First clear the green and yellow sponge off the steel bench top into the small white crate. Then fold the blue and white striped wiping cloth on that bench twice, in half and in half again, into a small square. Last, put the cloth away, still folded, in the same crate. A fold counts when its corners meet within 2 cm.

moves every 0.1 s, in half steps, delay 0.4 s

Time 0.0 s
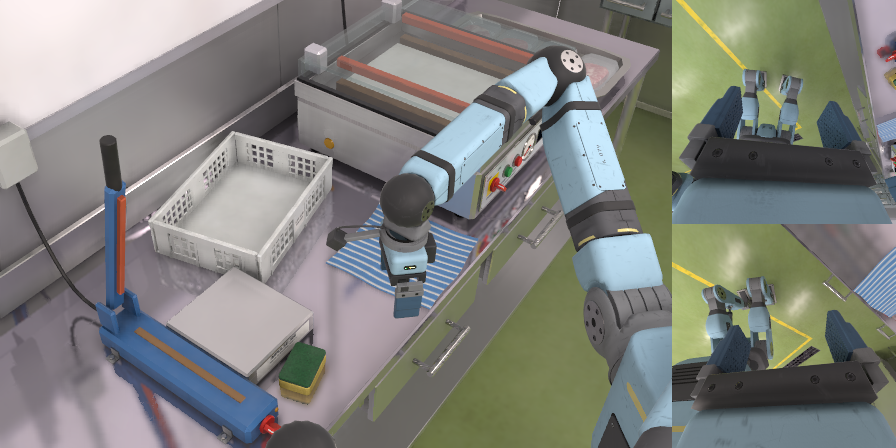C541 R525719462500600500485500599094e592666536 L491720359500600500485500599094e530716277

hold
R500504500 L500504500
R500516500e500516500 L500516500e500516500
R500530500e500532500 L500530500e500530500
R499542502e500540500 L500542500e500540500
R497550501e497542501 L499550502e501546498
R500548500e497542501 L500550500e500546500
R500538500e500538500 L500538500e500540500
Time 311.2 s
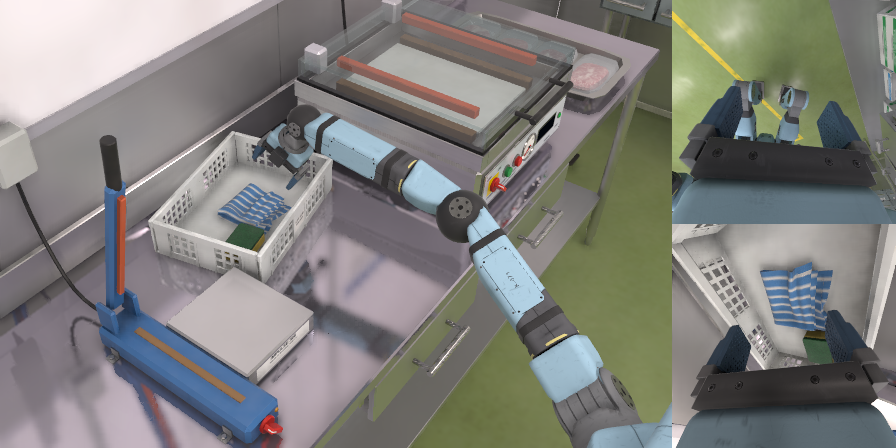C541 R465771606460588526574548453094e561741532 L491778359500600500485500599094e530774277

R474530508506504510500
R474528508506504510487
R476528509505504508500
R475528506505504508500
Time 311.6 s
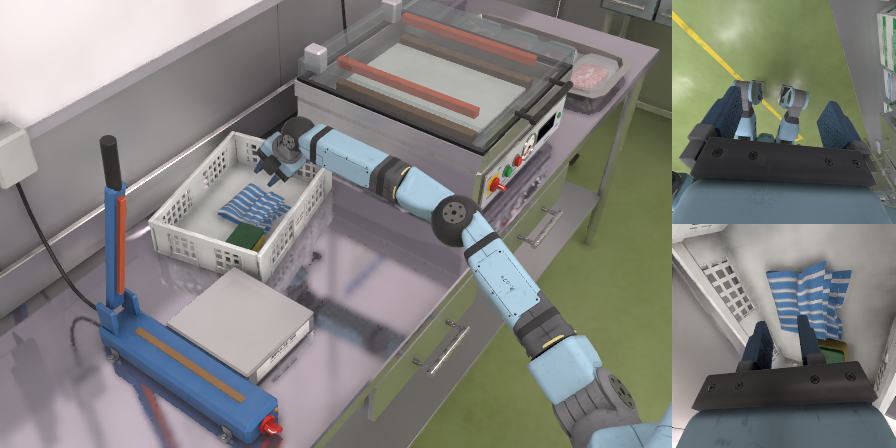C541 R459777608455584531570554453024e559744532 L491778359500600500485500599094e530774277

R477530507506504506500
R479532508506504506500
R476532509505502508500
R477530507505502508500
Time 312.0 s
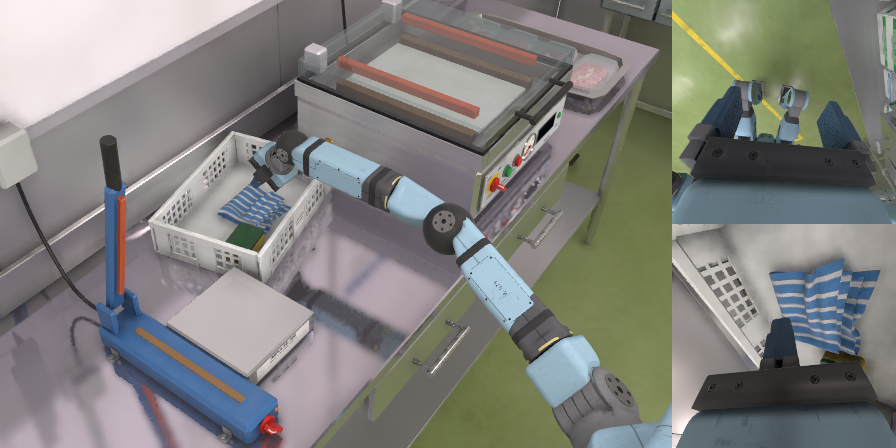C541 R454783610451580536564561453000e555748531 L491778359500600500485500599094e530774277

R484526507504502505500e478516487
R490516506502502504500
R495506501
hold
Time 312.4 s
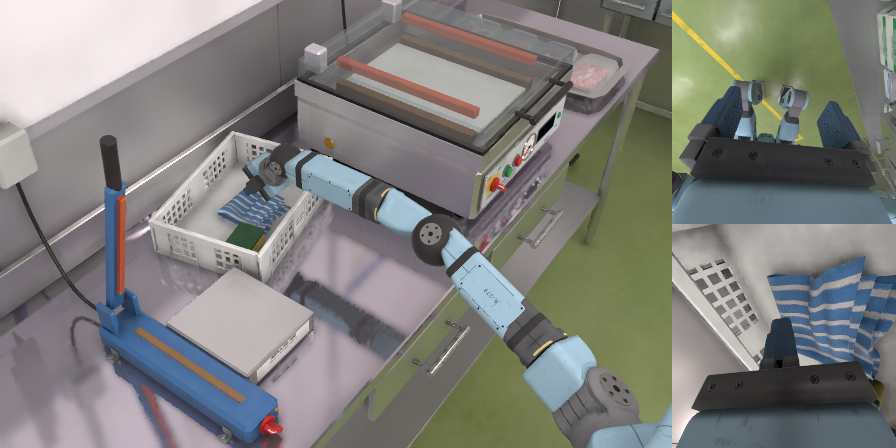C541 R448790611448575540560566454000e550754529 L491778359500600500485500599094e530774277

hold
hold
hold
R499504502e494498494
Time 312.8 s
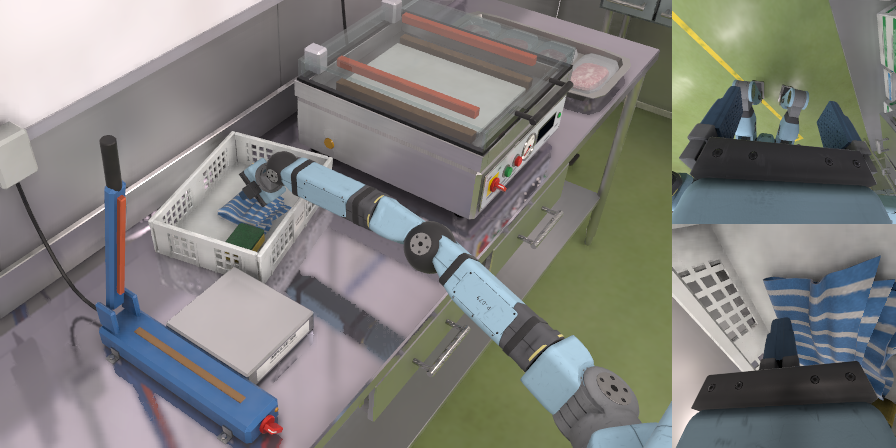C541 R446793612447574542558568454000e546757527 L491778359500600500485500599094e530774277

R499508502
R498510499e492494490
R500512500
R500508500e492496493
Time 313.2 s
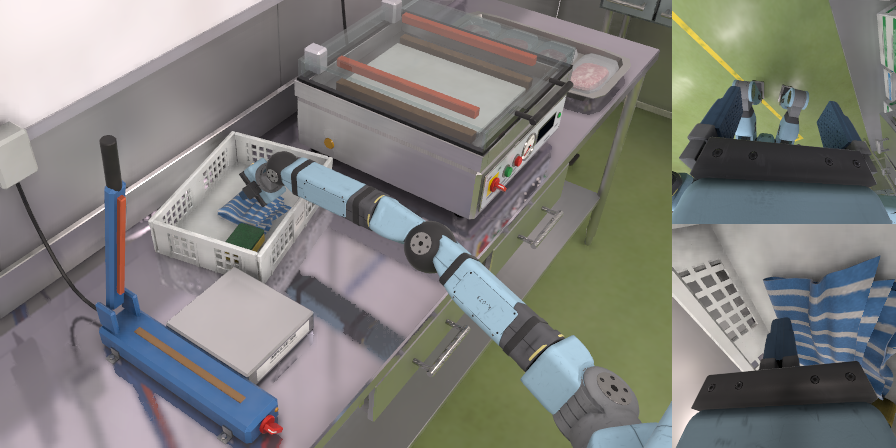C541 R447793612447574542558568454000e547757527 L491778359500600500485500599094e530774277

R500508500
R500508500e494498494
R502510501
R500510500
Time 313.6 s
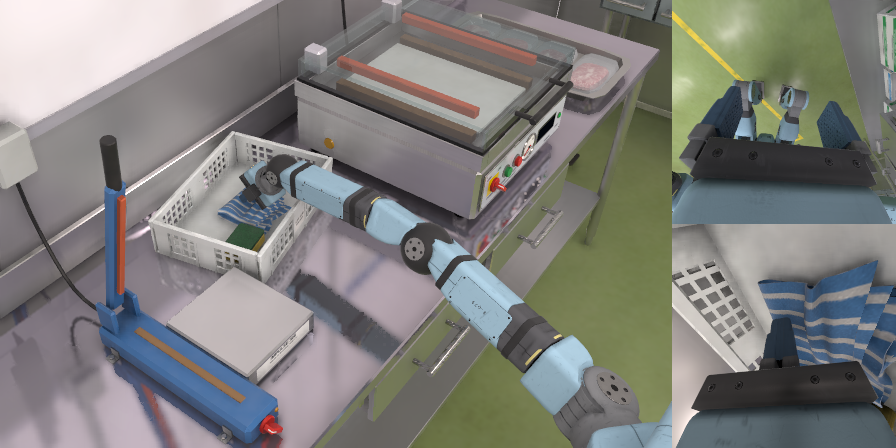C541 R446796612447574542558568454000e545756525 L491778359500600500485500599094e530774277

R500510500
R501510498503500499500
R500500500500500500500
hold
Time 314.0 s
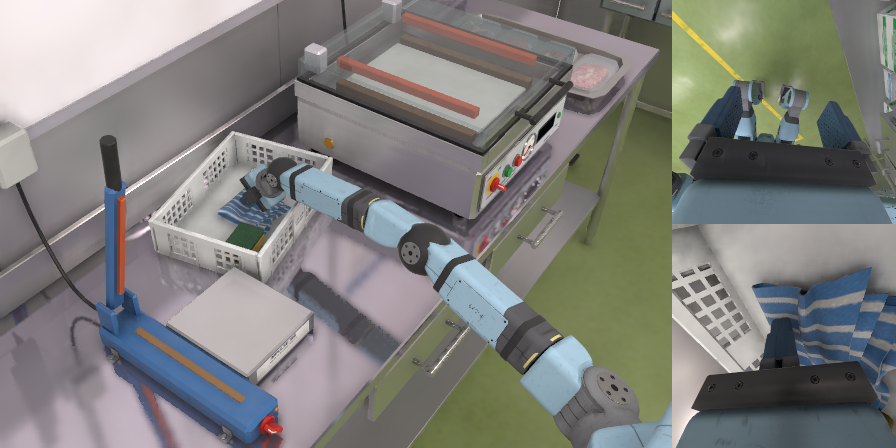C541 R446798612447574542558568454000e544756524 L491778359500600500485500599094e530774277

hold
hold
hold
hold
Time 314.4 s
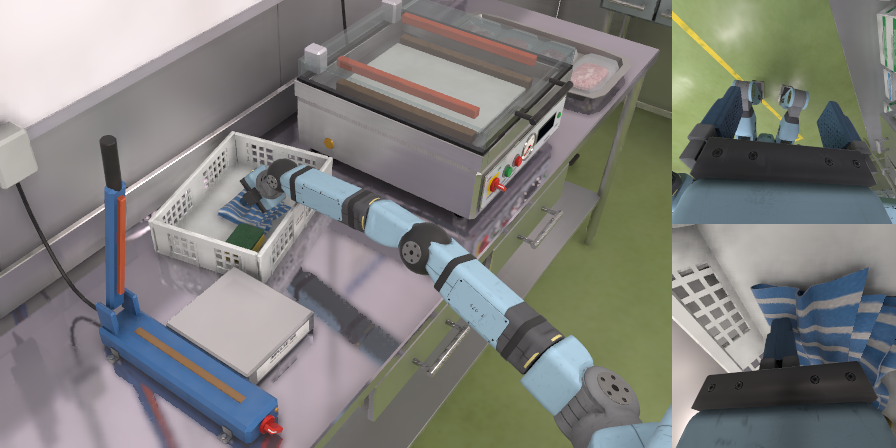C541 R446798612446573542558568455000e544755524 L491778359500600500485500599094e530774277

R500498500501500498500
R501496498
R501496498
R504498498498500499500
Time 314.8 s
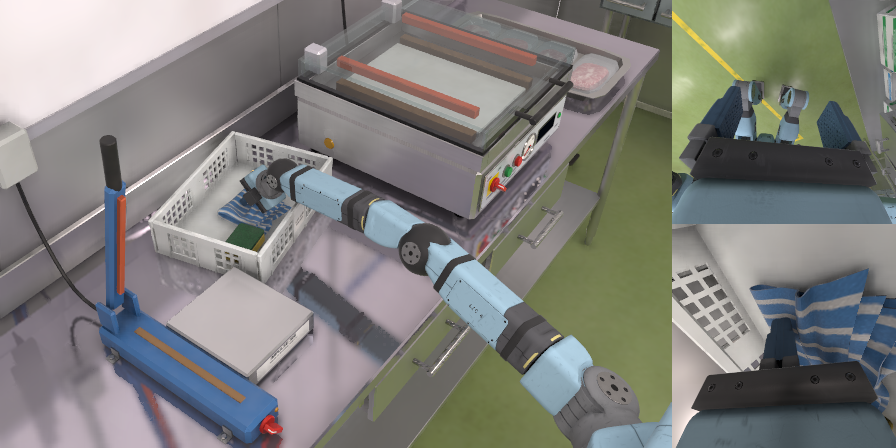C541 R446798612447574542558568454000e544756524 L491778359500600500485500599094e530774277

R505500496498500496500
R506500494496500495500
R507498492496500495500
R509498493496500495500
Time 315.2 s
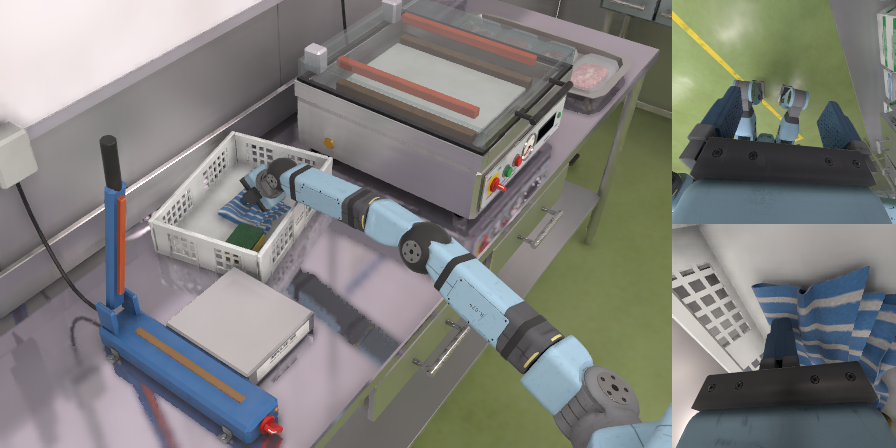C541 R447797612447574542558567455000e544755524 L491778359500600500485500599094e530774277

R509500493496500495500
R507502492498500496500e510490506
R507500492498500496500
R509500493496500495500
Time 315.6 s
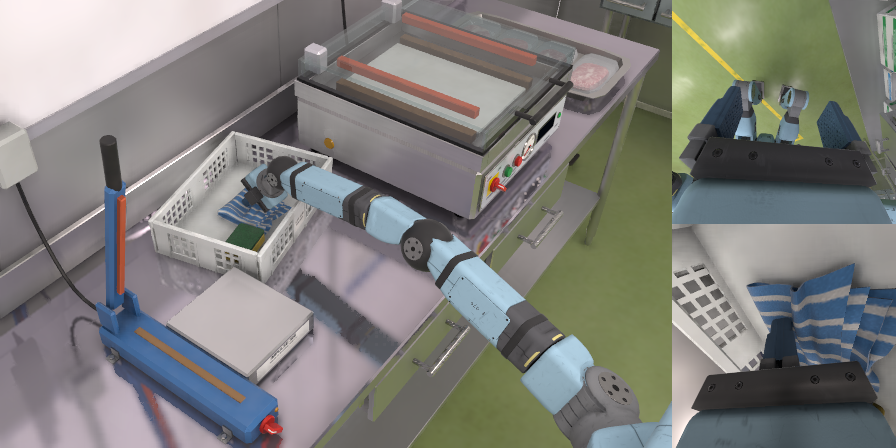C541 R448797611450577540560564453000e544753524 L491778359500600500485500599094e530774277

R509500493496500495500e510494506
R509502493496500495500
R507500497
hold
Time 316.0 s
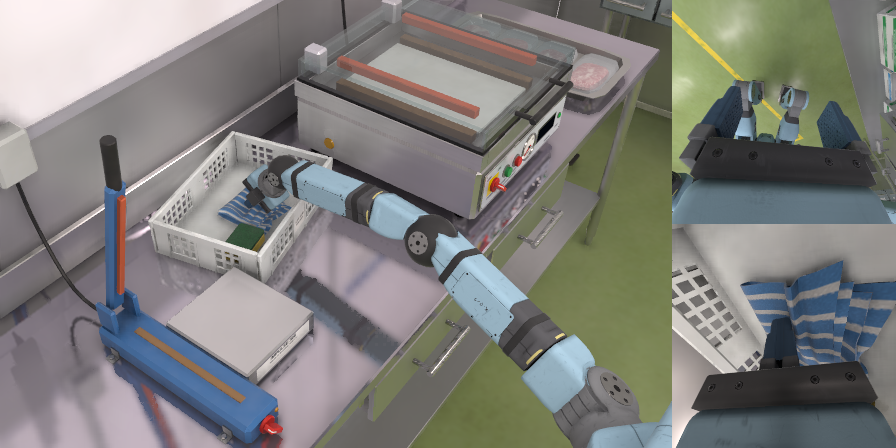C541 R450797609452579538563561451000e546751525 L491778359500600500485500599094e530774277

hold
hold
R502500497499502497500
R503500495498502496500e505502503
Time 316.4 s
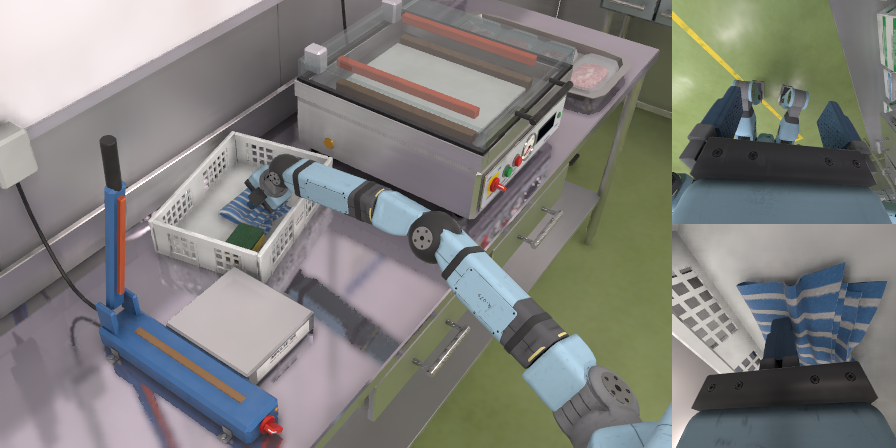C541 R451797608454581536564558450000e548750526 L491778359500600500485500599094e530774277

R506498494496500495500
R509500496496500495500
R508500495496500495500
R508500495496500495500
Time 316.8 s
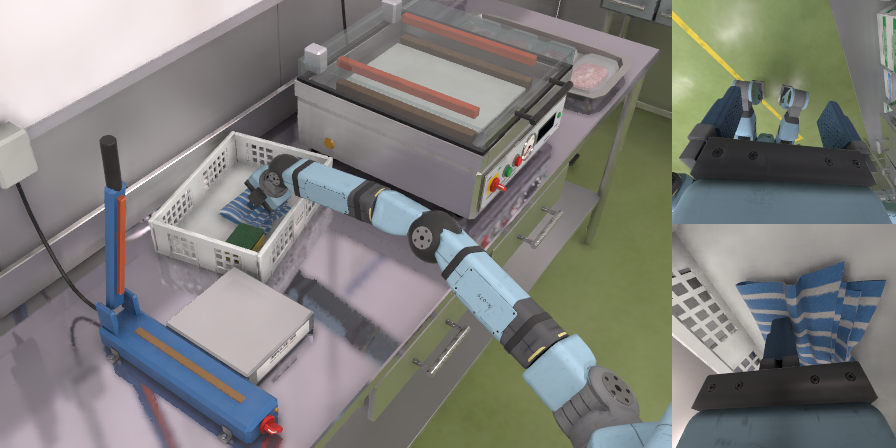C541 R452797607456582536565557449000e548750527 L491778359500600500485500599094e530774277

R505500496496500495500
R505500496498500496500
R505502496
R504502498498500499500
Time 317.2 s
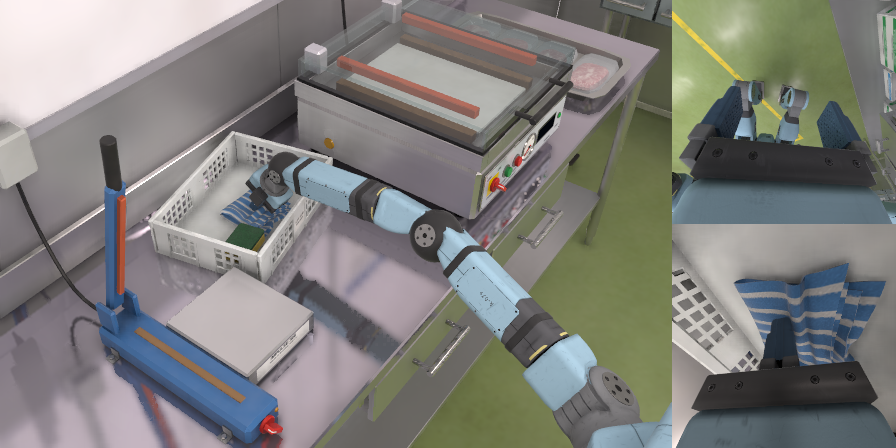C541 R453797606459585533566553447000e549749527 L491778359500600500485500599094e530774277

R503500499
hold
hold
R500494500
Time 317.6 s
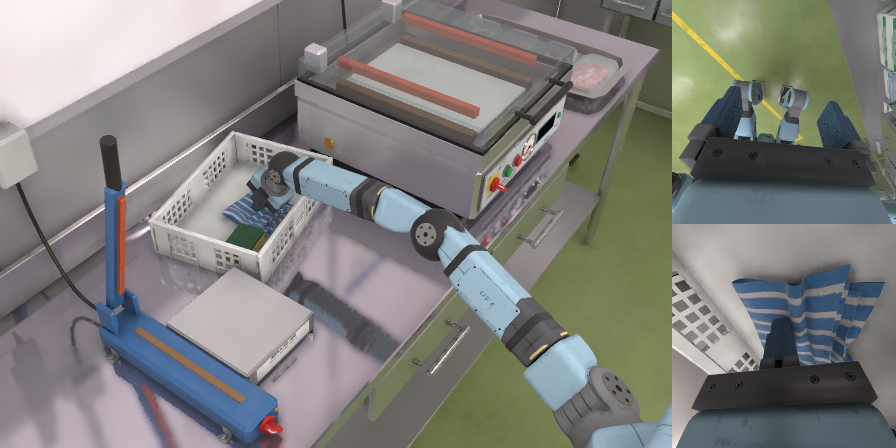C541 R454797606460586532568551447000e549749527 L491778359500600500485500599094e530774277

R500488500
R500482500498498499500
R500478500
R499476502502500501500
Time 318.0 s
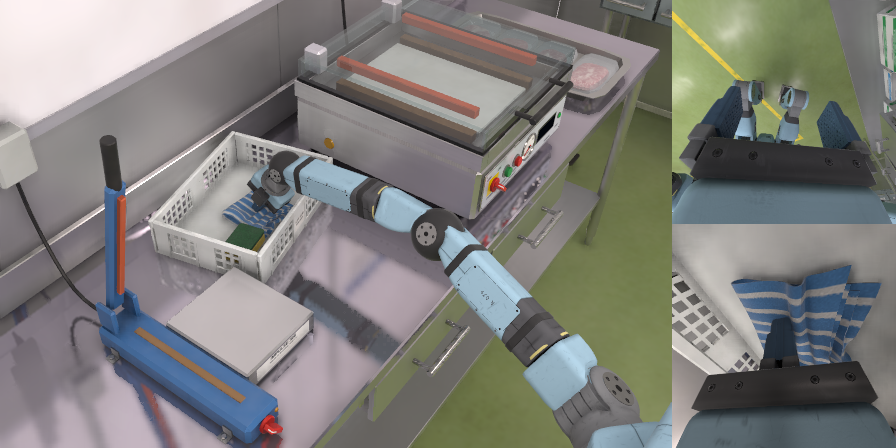C541 R455797606461586531568550446000e549749527 L491778359500600500485500599094e530774277

R498474503503500502500
R499476506502500504500
R497478510502500504500
R497482510
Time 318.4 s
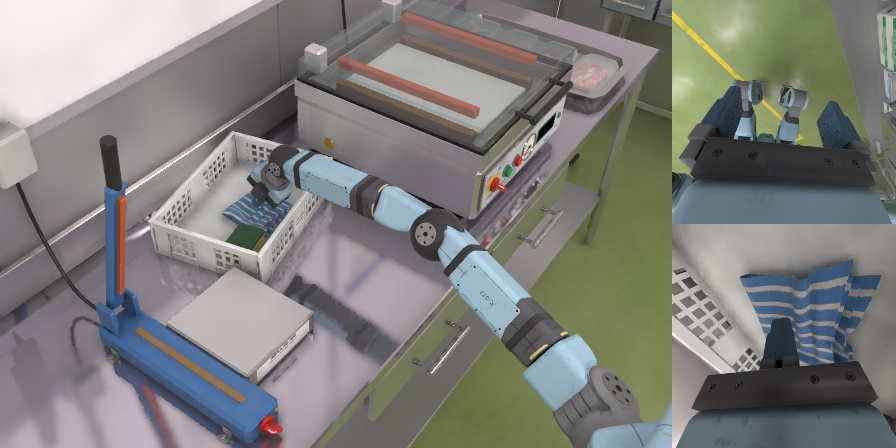C541 R455793606461587531568550447000e549748527 L491778359500600500485500599094e530774277

R497488505502500501500
R498494503
R501498503
hold
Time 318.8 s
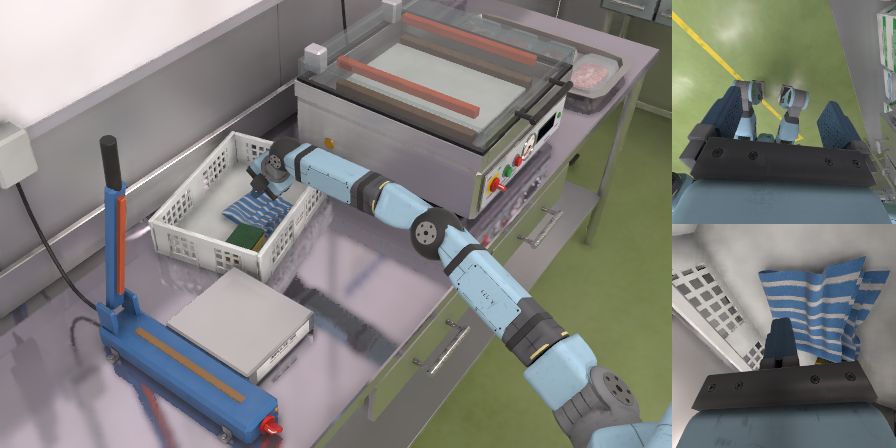C541 R454788607459585532567553448000e549747526 L491778359500600500485500599094e530774277

hold
R498504503501502503500
R496506507502504504500
R494510510504506505500
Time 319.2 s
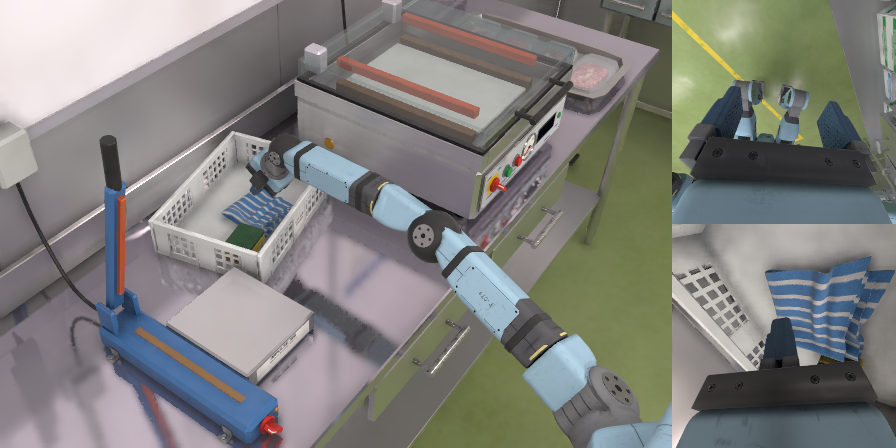C541 R454787608458585533567553448000e547748526 L491778359500600500485500599094e530774277

R493512512506506506500
R493512512508508507500
R493514512507508509500
R494514510505508508500
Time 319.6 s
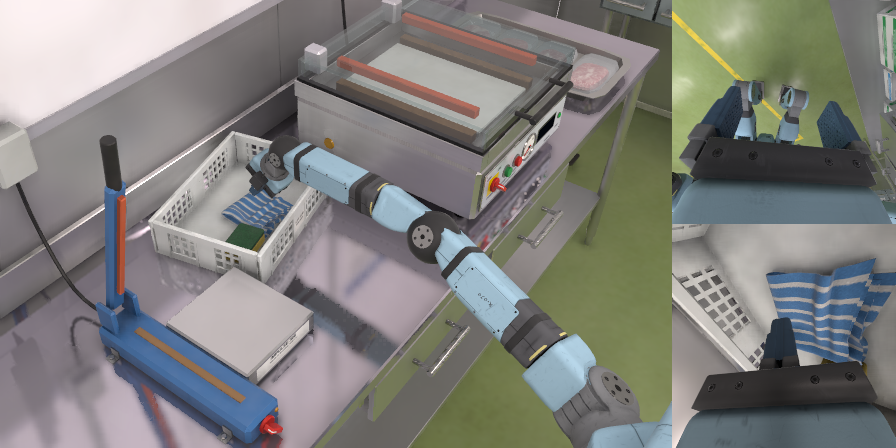C541 R453788609457583536564556447000e547750526 L491778359500600500485500599094e530774277

R494514510506506506500
R492514509504504505500
R495516509502502504500
R496518507
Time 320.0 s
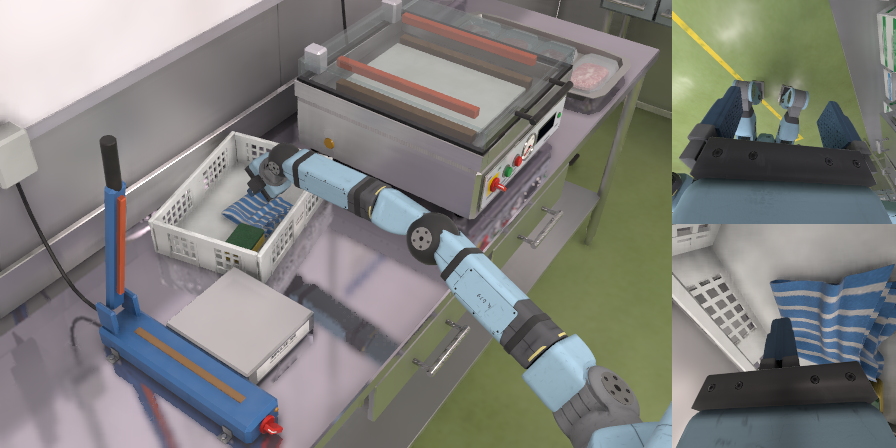C541 R452791612455579541558561446000e547750526 L491778359500600500485500599094e530774277

R498518503502500501500
R497516501502500501500
R500510500
hold
